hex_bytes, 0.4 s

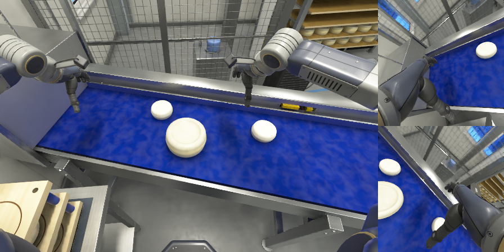R 180 422 489, 0 100 -2, -7 2 100, 96, tips 15 -31 112, 21 124 112, 4 125 114, -12 125 110, -29 120 89. L -358 422 463, 0 100 -2, 16 -2 -99, 96, tips 15 31 112, 21 -124 112, 4 -124 113, -13 -124 110, -29 -121 88. Base. Head 0 52. Camera 706, 0 79 62, 100 0 0

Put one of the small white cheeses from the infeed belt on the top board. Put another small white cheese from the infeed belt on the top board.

80080080080080080000080080080080080080080080080080080080080080080080080080080080080000A80080080080080080080080080080080080080080080086A7FB59B800800
